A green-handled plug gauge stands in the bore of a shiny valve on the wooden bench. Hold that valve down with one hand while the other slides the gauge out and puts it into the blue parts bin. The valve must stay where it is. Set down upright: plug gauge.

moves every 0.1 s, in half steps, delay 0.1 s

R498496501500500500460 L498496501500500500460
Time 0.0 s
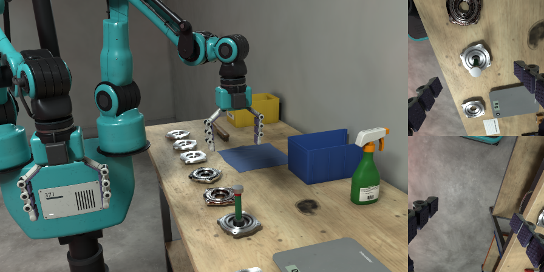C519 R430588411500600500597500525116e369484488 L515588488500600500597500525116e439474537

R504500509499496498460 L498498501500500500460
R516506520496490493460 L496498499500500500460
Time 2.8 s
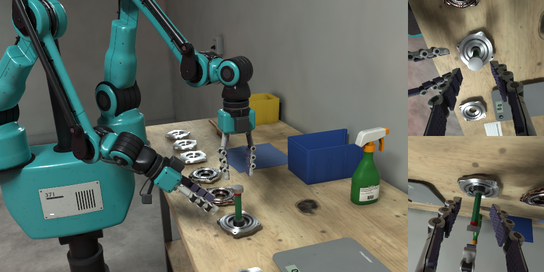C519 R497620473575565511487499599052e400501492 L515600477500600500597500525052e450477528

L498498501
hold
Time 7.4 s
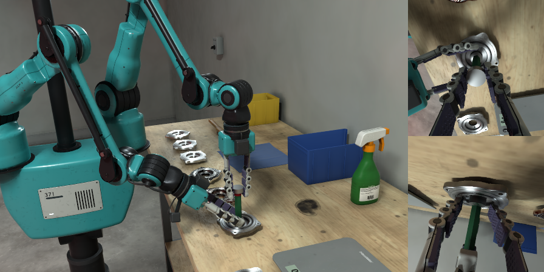C519 R512633477578562512484501599051e413517491 L515614477499600500597501525028e460482520

L502460500
L500436500
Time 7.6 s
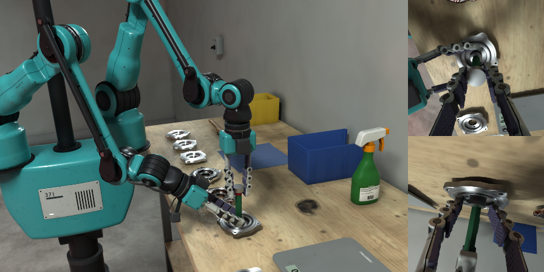C519 R512633477577562512484501599051e412517491 L515614477499600500597501525028e459482520

L498408500
L501364502
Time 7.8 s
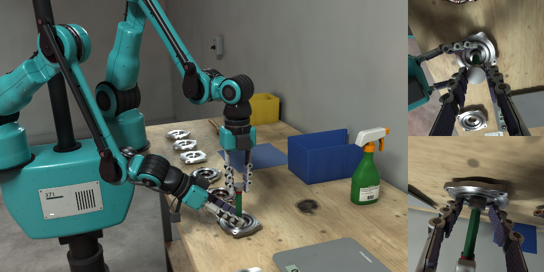C519 R512633476577562512484501599051e412517491 L516609477499600500597501525029e457481522

L504358507
L519372521
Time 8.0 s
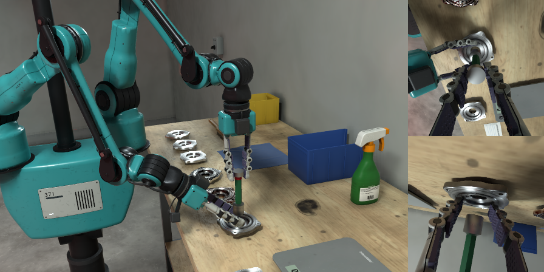C519 R512633477578562512484501599051e413517491 L516598477500600500597500525028e451478526

L538386540
L563410563
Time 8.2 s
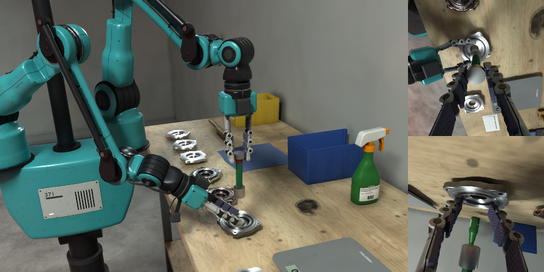C519 R512633477578562512484501599051e413517491 L517587479500600500597500525028e445475532

L583430580
L596458594
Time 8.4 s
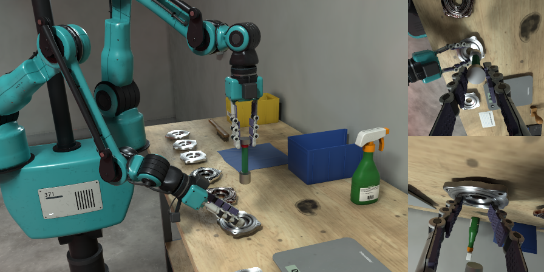C519 R512633477578562512484501599051e413517491 L523580484499600500597501525028e442475535

R498518501 L604480598
L605492600500500498500
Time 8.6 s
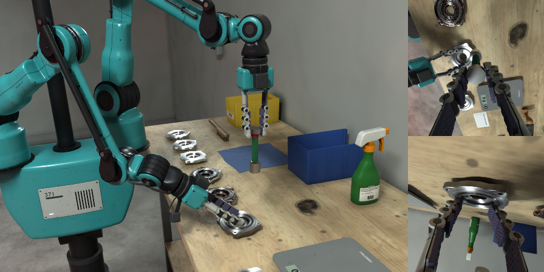C519 R512633477578562512484501599051e413517491 L531577492499600499597501525028e443475536

L603498601
L601498601
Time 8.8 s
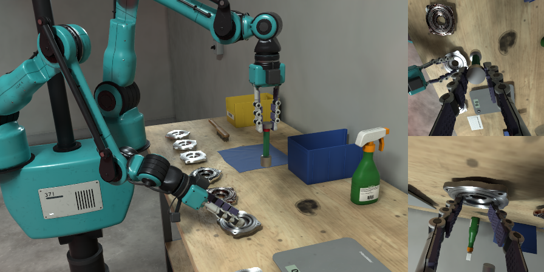C519 R512633477578562512484501599051e413517491 L540576500499600499597501525028e447475536

L601498601
L603498601
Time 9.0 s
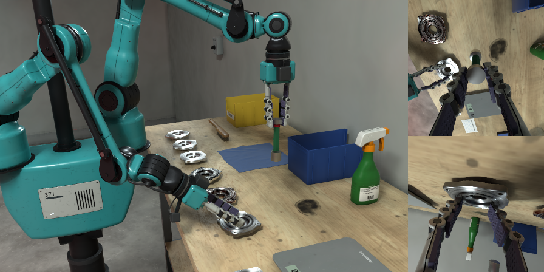C519 R512633477578562512484501599051e413517491 L548576508499600499597501525028e452477536

L605500602
L605500602
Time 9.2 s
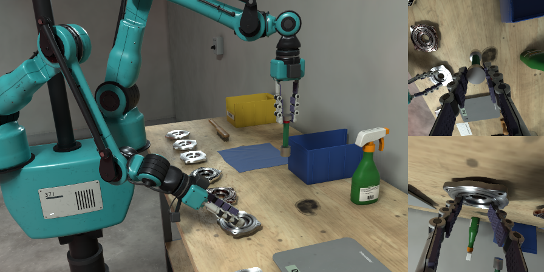C519 R512633477578562512484501599051e413517491 L557576516499600499597501525028e458478537

L605500602
L605500602
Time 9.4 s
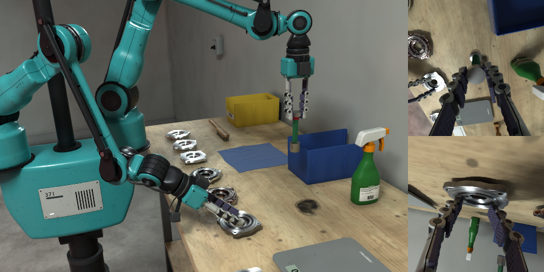C519 R512633477578562512484501599051e413517491 L566577525499600499597501525028e464481538

L605500602
L605500602
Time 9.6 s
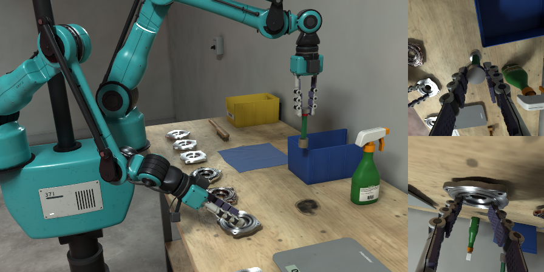C519 R512633477578562512484501599051e413517491 L574577533499600499597501525028e471484540

L603500601
L598500596
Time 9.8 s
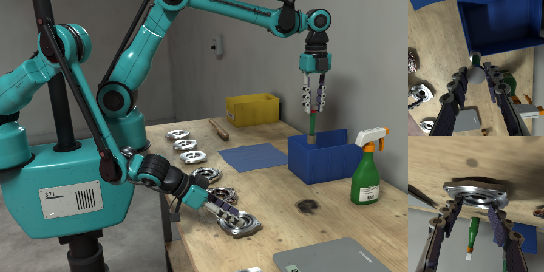C519 R512633477578562512484501599051e412517491 L583577541499600499597501525028e478488542

L590500588
L573498572
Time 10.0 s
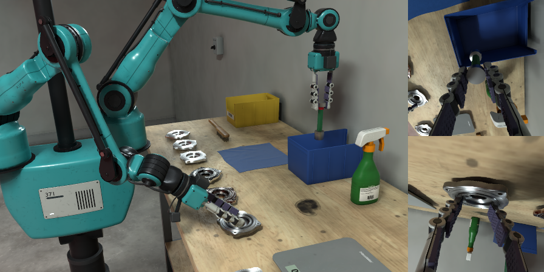C519 R512633477577562512484501599051e412517491 L592577549499600499597501525028e485493545

L556498555
L535498535
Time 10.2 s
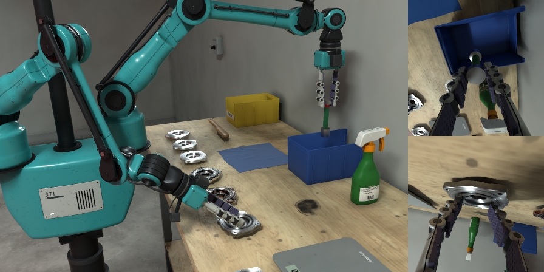C519 R512633477577562512484501599051e412517491 L598577556499600499597501525028e491499548

hold
hold
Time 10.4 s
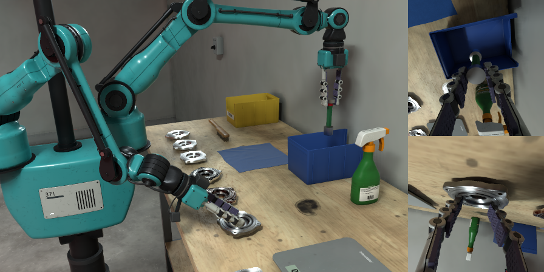C519 R512633477577562512484501599051e412517491 L601577558500600499597501525028e494502549

hold
hold
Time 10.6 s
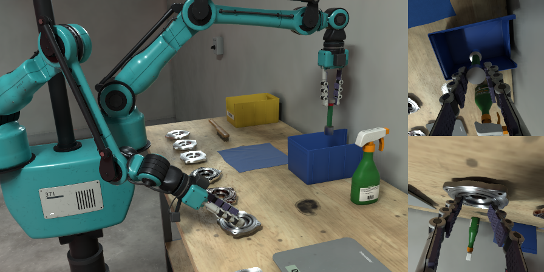C519 R512633477578562512484501599051e412517491 L601577559500600500597500525028e495503549

hold
hold
L500496498
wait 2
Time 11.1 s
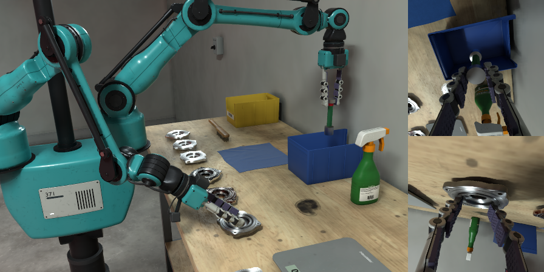C519 R512633477578562512484501599051e412517491 L601577559500600500597500525028e495503549

L498524500
L496552499
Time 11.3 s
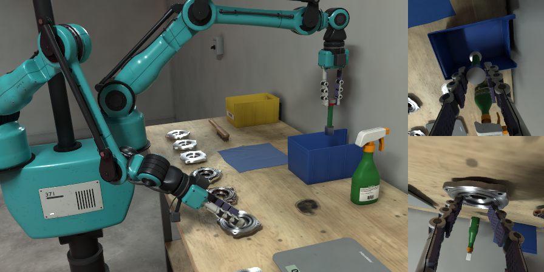C519 R512633477578562512484501599051e412517491 L601577559500600500597500525028e495503549

L496586499
L498606500
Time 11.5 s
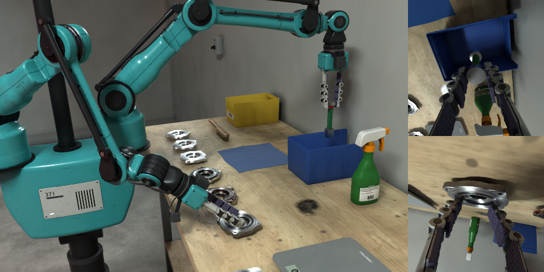C519 R512633477578562512484501599051e412517491 L601581559500600500597500525028e495503549

L498618500
L500618500
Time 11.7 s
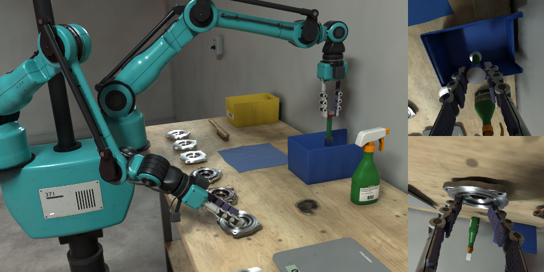C519 R512633477578562512484501599051e412517491 L601590558500600500597500525028e496505549

L500602500
L500580500
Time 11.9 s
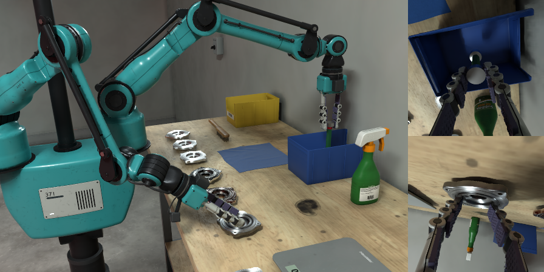C519 R512633477577562512484501599051e412517491 L601600558500600500597500525028e499508550

L498554500
L498532500
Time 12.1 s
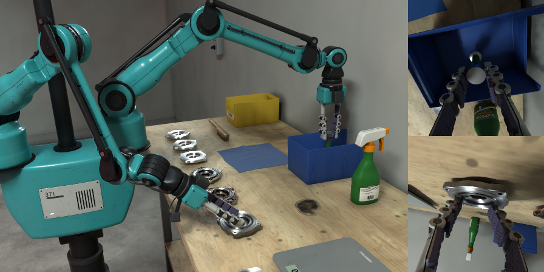C519 R512633477577562512484501599051e412517491 L601608558500600500597500525028e501511550

L498514500
hold
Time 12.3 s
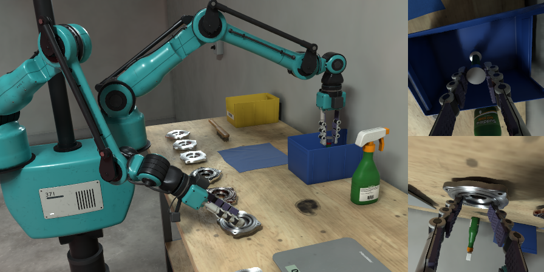C519 R512633477577562512484501599051e412517491 L601612558500600500597500525028e502512550

hold
hold
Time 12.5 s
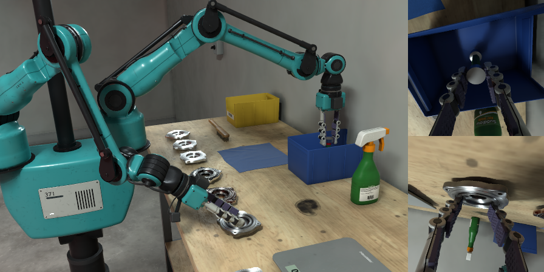C519 R512633477578562512484501599051e413517491 L601612558501600500597500525028e502512550

L502506500500500502523
hold
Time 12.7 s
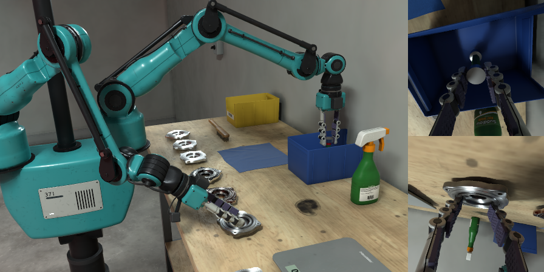C519 R512633477578562512484501599051e413517491 L601612558500600500597500525028e502512550

hold
L500502500
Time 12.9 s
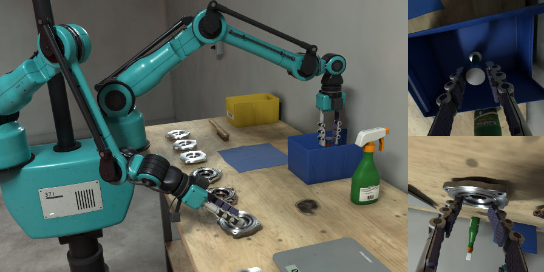C519 R512633477578562512484501599051e413517491 L601613558500600500597500525044e502513550

hold
hold
